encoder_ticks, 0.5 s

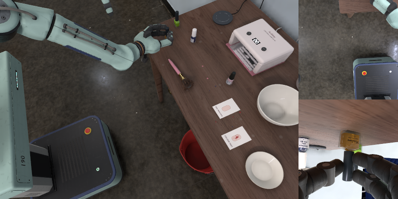R joints -52 95 -49 84 14 -54 -37, 799 166 821, 82 45 -34, -48 88 0, 11, tips 0 -18 176, 15 15 178, -15 16 178. L joints -5 29 -6 97 -39 66 84, 597 275 1009, 0 0 -100, 0 -100 0, 152, tips 0 92 177, 15 -91 178, -15 -91 178. Torso joints 528. Camera 560 -411 1431, 7 44 -89, 92 -38 -12
1461,3132,1491,3001,2204,1436,1626,11,0,-18,176,15,15,178,-15,16,178,1992,2375,1981,3149,1606,2800,3000,152,0,92,177,15,-91,178,-15,-91,178,528

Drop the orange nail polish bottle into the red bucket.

1456,3121,1491,3012,2198,1434,1627,0,0,-7,172,15,8,175,-15,7,175,1992,2375,1981,3149,1606,2800,3000,152,0,92,177,15,-91,178,-15,-91,178,528
